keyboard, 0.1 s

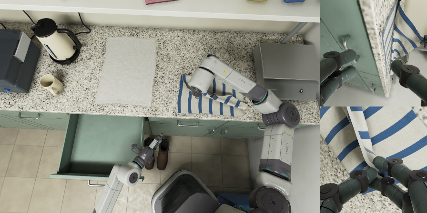R 205 814 342, 21 95 23, -57 31 -76, 0, tips 0 -4 144, 12 7 147, -12 -4 142. L 1 911 116, 57 34 75, 21 -94 27, 42, tips 0 30 145, 12 -29 147, -12 -29 147. Camera 1854, 1 95 30, 100 -1 0

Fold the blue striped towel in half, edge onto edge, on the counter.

R> a9 f9 s13 i1 e2 l1
